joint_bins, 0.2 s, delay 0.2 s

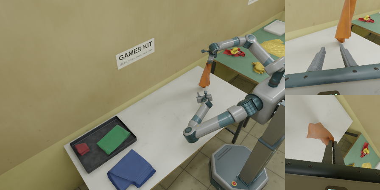R joints 109 15 -95 91 85 -104 39, 673 -92 396, 30 -34 -89, 47 -76 45, 4. L joints 39 58 -64 139 12 -43 64, 546 122 208, 70 -60 -39, -57 -80 19, 50. Torso joints 765. Base. Camera -327 1373 1625, 60 -40 -70, -60 -80 -6

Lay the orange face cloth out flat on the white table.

133 122 115 115 142 133 133 10 124 125 127 128 114 127 122 101 128 128 128 128
